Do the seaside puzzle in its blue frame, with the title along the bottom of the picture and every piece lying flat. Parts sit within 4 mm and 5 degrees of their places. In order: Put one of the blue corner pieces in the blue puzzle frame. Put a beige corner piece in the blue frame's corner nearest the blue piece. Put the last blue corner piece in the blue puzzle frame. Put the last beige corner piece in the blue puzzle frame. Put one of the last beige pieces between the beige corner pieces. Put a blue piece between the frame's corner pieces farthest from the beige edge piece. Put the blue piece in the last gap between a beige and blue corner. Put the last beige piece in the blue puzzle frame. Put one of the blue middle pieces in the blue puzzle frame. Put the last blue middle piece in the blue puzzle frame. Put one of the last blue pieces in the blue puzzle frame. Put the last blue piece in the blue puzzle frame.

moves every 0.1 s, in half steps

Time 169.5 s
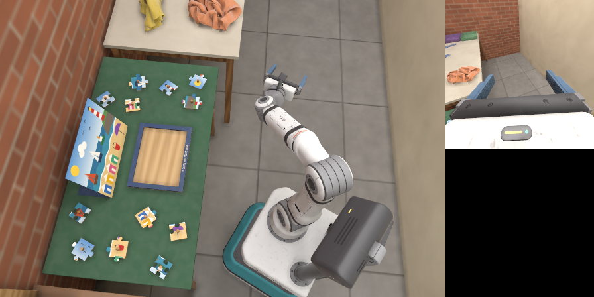C567 R563776445545529584589494454110e566713320

R500502500
B499500497
B498500490
B496500477
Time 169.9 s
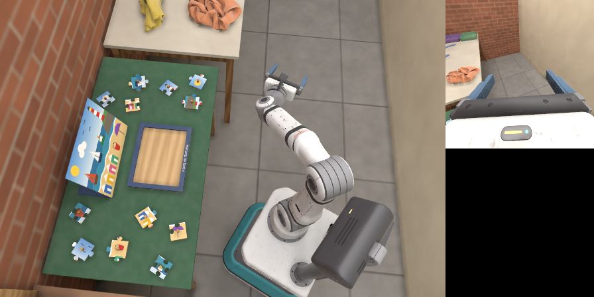C567 R565776445546529584588494454110e567713320

B494500463
R503502500 B492500448
R503502500 B490500435
B488501421
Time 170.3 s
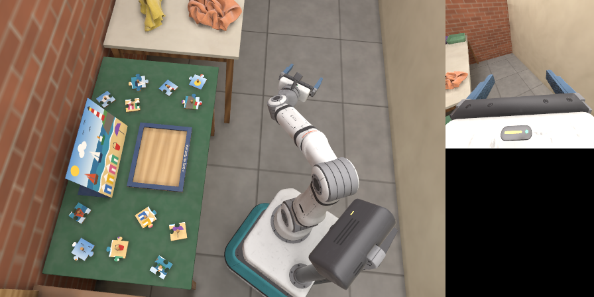C567 R581776443554529579583494445110e570713319

R503502500 B487501409
B486501400
R502502501 B485501392
R502502501500502500500 B483503386
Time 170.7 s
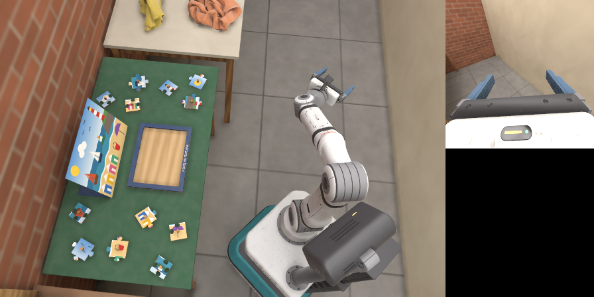C567 R613777436569529566571494429110e576713317

B484501384
B485501382
B483505386
B483504391
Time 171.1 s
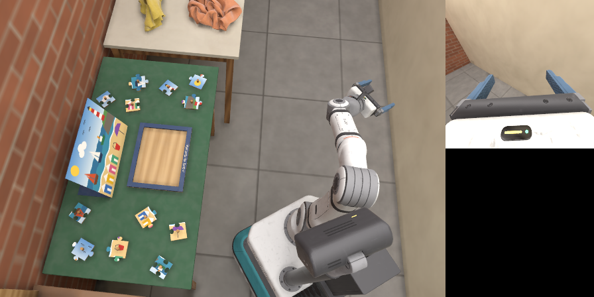C567 R648776419584529546550495413110e582713314

B486500403
B486502406
B486505417
R491492489 B490500432
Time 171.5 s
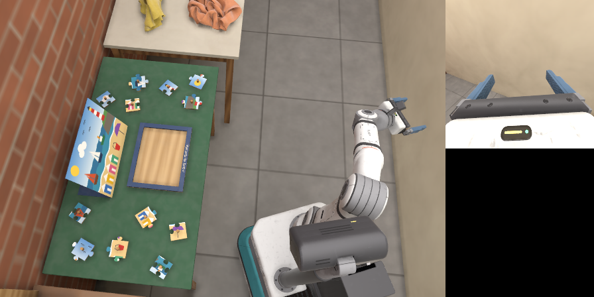C567 R673775399591529528531495405110e587713309

B492500440
R501506506 B493503452
B497502463
R499504504500498500500 B499501475
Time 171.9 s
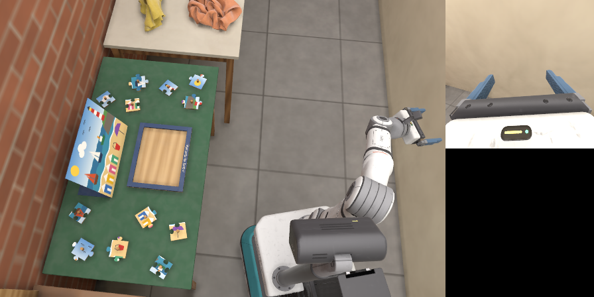C567 R684776389594529520522495403110e590713307

B503502489
R495498497 B509502503
B516502517
B523503534
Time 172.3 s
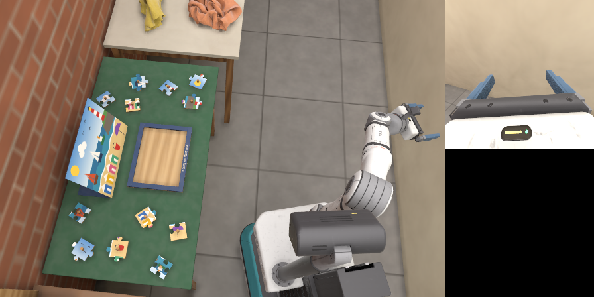C567 R681776396593529522524495403110e589713310

R497502505 B531503547
B537503560
B542504571
R499502502 B547504580
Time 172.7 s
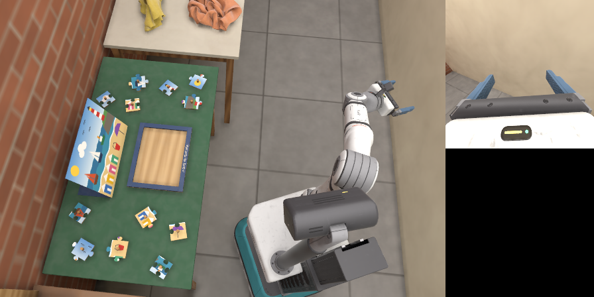C567 R661776424589529535538495408110e584713324

B551505587
R496502502 B553505592
B553504598
B555508603
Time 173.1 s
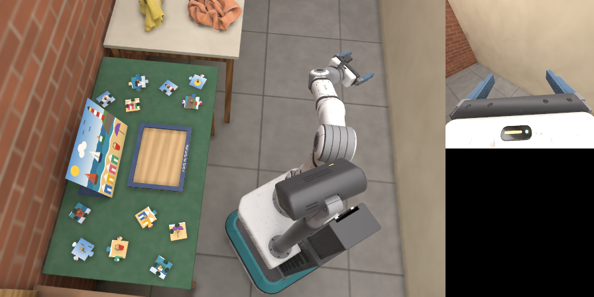C567 R626776458579529554558495419110e573713344

B556510599
B550504587
B547506583
B547511561
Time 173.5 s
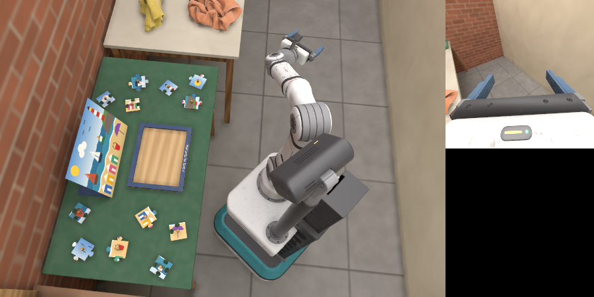C567 R578776484562529573577495436110e556713360

B539508551
B532507543
R516502499 B527510525
B519510520
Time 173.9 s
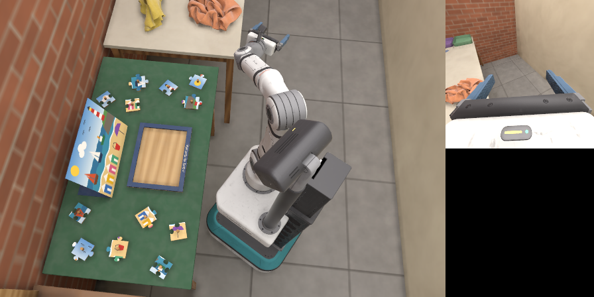C567 R548776494552529580585494447110e544713369

B511510512
R513502502
hold
hold
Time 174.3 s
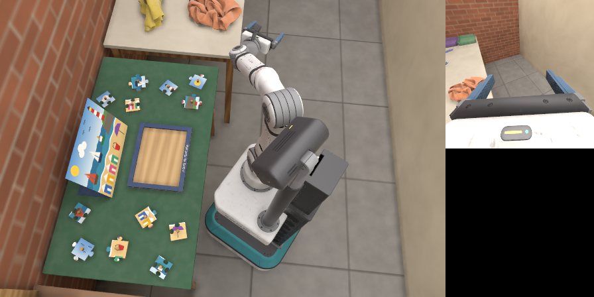C567 R546776496551529581585495448110e541713371

hold
hold
hold
hold
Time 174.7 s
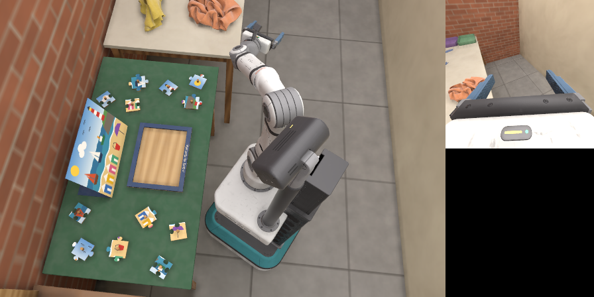C567 R546776496551529581586495448110e541713371

B500500500
R500510500e500508500
R499524502e500520500
R501536498e500534500
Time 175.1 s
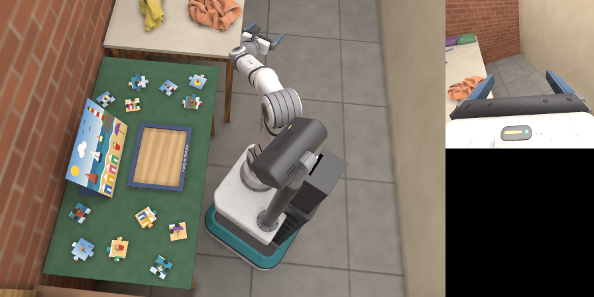C567 R546780496551529581586495448110e540715371

R501546498e499540502
R499554502e498542506
R500552500e499542504
R501546498e500542500
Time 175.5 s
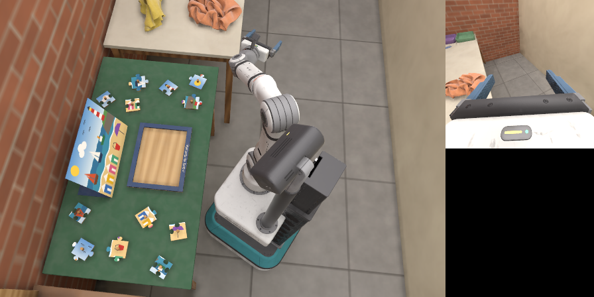C567 R546790496551529581586495448110e540724372

R500542500e500542500
R500542500e500542500
R500542500e500542500
R500542500e500542500
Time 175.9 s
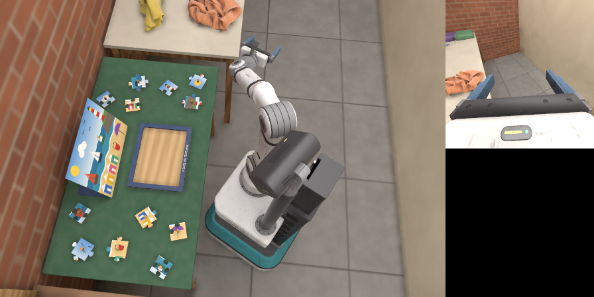C567 R546799496551529581585495448110e541733372

R500540500e501542498
R500542500e501542498
R500544500e500542500
R500544500e500542500
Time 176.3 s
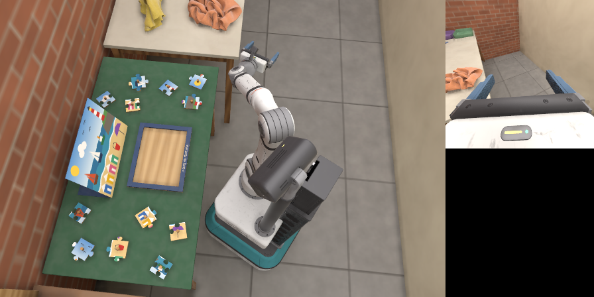C567 R546808496551529581586495448110e541742372

R500538500e501542496
R500526500e503538492
R500512500
hold
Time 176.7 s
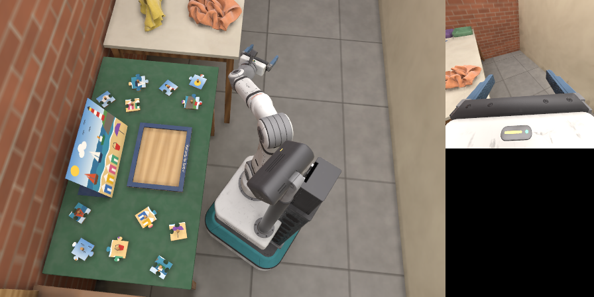C567 R546812496551529581586495448110e541749371

hold
hold
hold
R478514500499496502460
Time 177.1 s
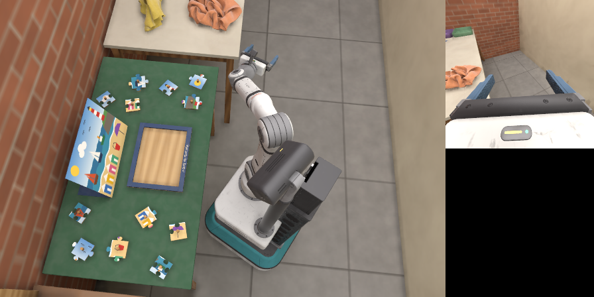C567 R546812496551529581586495449110e541749371

R452526498496490502460
R422540497495484504460
R403550496494480505460
R393554496491478506460
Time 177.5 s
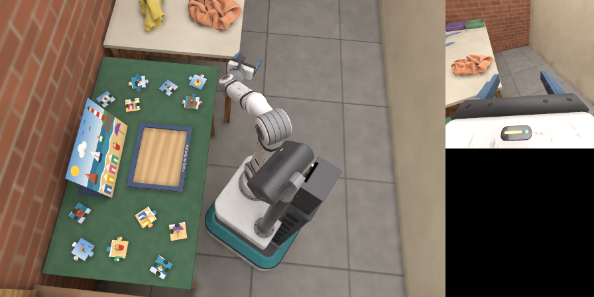C567 R529821495540534585591495459082e539749374

R390554496491478506460
R390556496491478506460
R390556496492476504465
R390556496490476503500
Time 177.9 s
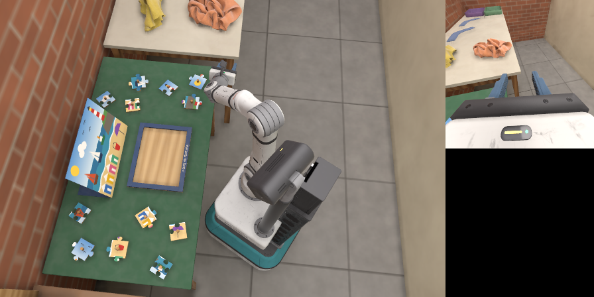C567 R505832493524540588597496475046e534750381

R390554496489478505500
R390554496489478505500
R390556494490476503500
R390554494490476503500
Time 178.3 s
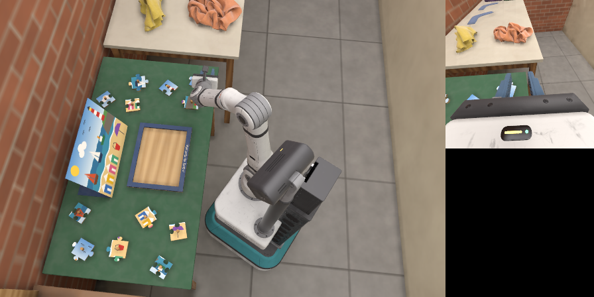C567 R482843492509547588600497491034e525752389

R390556496490478503500
R390554496490478503500
R390554496490476503500
R391554495490476503500
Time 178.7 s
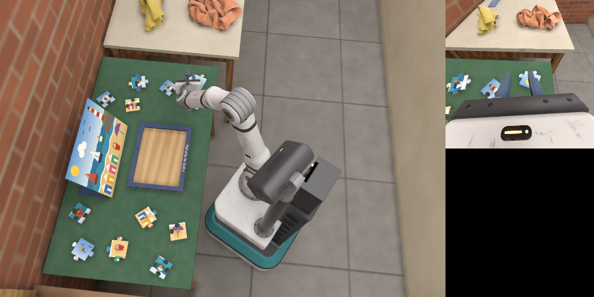C567 R459854491495553585600499507034e513756397

R391554495490478500500
R391552495490478500500
R396550495490478500500
R423542495493482500500
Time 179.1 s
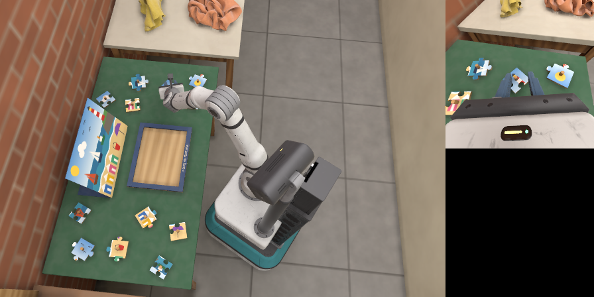C567 R437865489483559579598499522034e500763403

R453532497497490500500
R481516499499496502500
R494506501
hold
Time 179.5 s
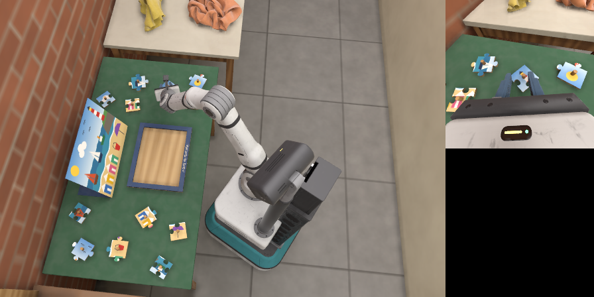C567 R433868489480560578597500525034e496766405

hold
hold
hold
R501504520
R501508537
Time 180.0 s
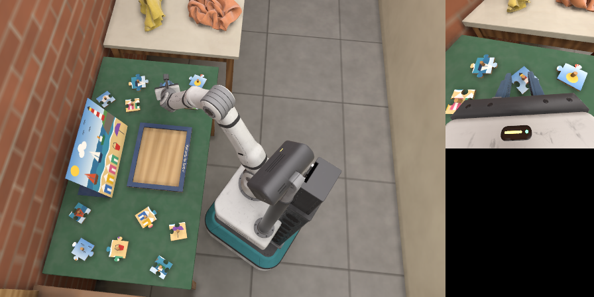C567 R433868492480560578597500525034e496766406

R500518542
R500528534
R499544526
R497554518
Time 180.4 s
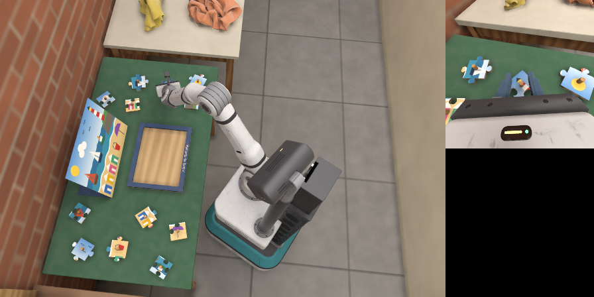C567 R433875498480560578597500525034e493770412

R500554507
R499546502500498500466
R500536500
R500524500
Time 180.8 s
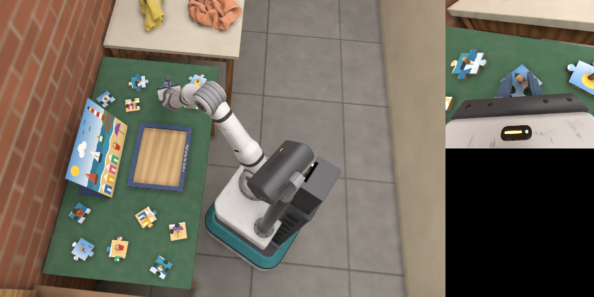C567 R433884499480560577597500526027e489776416

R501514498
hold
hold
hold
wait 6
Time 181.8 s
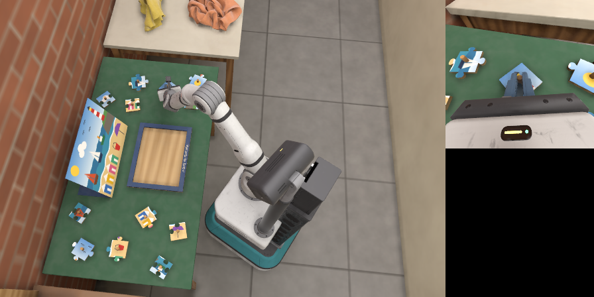C567 R433885499480560578597500526010e488776417

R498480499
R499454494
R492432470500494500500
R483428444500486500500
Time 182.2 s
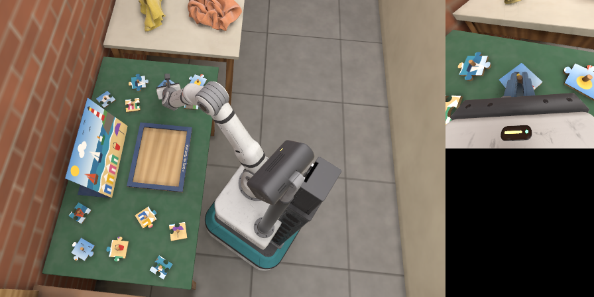C567 R432877496478560577596500527011e492771412

R472446417500480500500
R466470398500474500500
R465490390500472500500
R464496387500472500500
